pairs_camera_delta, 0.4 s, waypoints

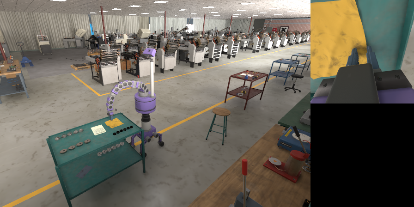R -649 230 2403, 1 90 43, -64 -32 69, 24. Base. Camera 1256, 0 -90 -43

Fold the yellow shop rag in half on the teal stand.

position x=-2 y=+1 z=+3 rotation rx=+0.0 ry=-0.2 rz=+0.4 | base forward=+0 left=+0 turn_left=+0.0
